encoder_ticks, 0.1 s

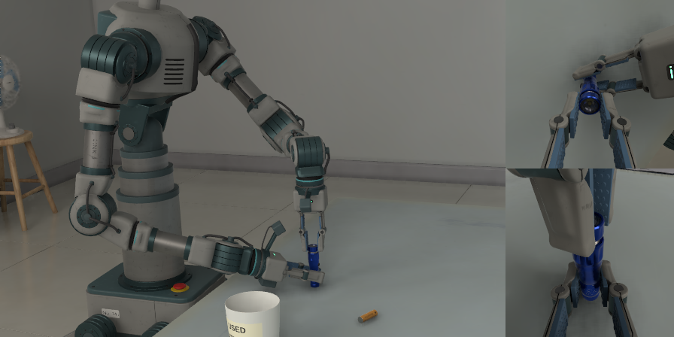R joints 1 11 -18 90 -97 15 -81, 478 -85 30, 78 53 -32, 56 -83 0, 20. L joints 56 -3 -65 74 37 -96 162, 475 -86 105, 0 0 -100, -99 -16 0, 23. Torso joints 181. Camera 1057 -1819 725, -37 90 -23, 93 37 -6
2054,2173,1844,3067,941,2222,1124,20,2688,2019,1307,2894,2473,956,3890,23,181

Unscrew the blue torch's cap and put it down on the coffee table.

2055,2173,1844,3066,935,2223,1134,0,2702,2022,1289,2891,2495,962,3822,38,180
